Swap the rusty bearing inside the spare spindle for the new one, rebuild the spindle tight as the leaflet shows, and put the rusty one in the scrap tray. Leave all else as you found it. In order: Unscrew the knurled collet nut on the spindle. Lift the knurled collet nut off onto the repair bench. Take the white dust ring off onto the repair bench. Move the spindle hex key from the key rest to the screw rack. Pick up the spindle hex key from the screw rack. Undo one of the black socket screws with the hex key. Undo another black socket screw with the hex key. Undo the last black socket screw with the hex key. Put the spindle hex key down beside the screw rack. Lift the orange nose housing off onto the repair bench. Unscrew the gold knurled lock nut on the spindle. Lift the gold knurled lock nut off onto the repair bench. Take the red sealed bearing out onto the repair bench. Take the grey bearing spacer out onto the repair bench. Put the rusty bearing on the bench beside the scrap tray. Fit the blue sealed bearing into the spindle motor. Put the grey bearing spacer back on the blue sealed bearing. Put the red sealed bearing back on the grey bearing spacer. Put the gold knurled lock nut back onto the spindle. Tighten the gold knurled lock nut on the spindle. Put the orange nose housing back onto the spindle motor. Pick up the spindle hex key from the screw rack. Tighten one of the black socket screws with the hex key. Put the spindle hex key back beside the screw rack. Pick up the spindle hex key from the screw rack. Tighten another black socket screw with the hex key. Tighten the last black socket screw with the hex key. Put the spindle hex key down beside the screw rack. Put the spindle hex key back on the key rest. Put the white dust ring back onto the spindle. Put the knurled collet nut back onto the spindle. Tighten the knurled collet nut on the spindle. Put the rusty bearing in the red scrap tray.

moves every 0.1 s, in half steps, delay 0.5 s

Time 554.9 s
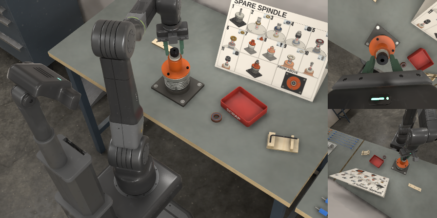C551 R486788545500600500600500502047e451695466

R499502498500414500500
R500502497500388500500
R500500497500382500500
R500498500500382500500
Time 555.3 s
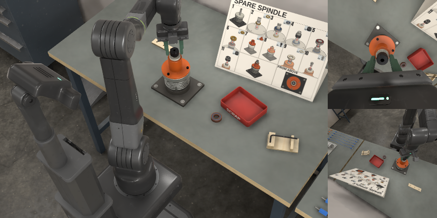C551 R487788544500600500600500503041e451695466

R500498500500380500500
R499500498500380500500
R500500497498382501500
R500498497498382501500
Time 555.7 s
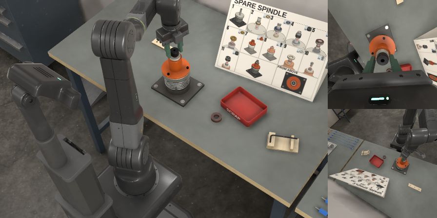C551 R486789544500600500585500553041e451695466

R500498500500380500500
R500500500500380500500
R500500497500382500500
R500500497500382500500
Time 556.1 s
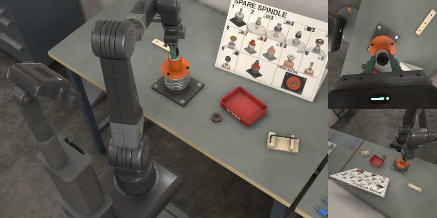C551 R486789544500600500502500600041e451695466

R499498498500380500500
R500498500500380500500
R500498500500382500500
R502500499500382500500
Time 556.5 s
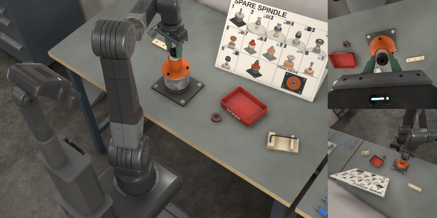C551 R486789545500600500424500565041e451695466

R500500497500380500500
R500500497500380500500
R499498498500382500500
R500498500500382500500
